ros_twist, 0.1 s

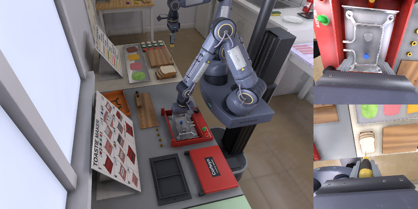R 320 -354 1110, 0 0 -100, 0 -100 0, 29. L 378 126 856, 0 0 -100, 100 0 0, 77. Base. Camera 662 840 1691, -14 -71 -69, -98 20 -1

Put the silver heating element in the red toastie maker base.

right_twist: {linear: {x: 0.000, y: 0.000, z: 0.000}, angular: {x: 0.00, y: 0.00, z: 0.00}}
right_gripper: {position: 0.000}
left_twist: {linear: {x: 0.001, y: 0.001, z: 0.010}, angular: {x: 0.00, y: 0.00, z: 0.00}}
left_gripper: {position: 0.088}
cmd_vel: {linear: {x: 0.000, y: 0.000}, angular: {z: 0.00}}
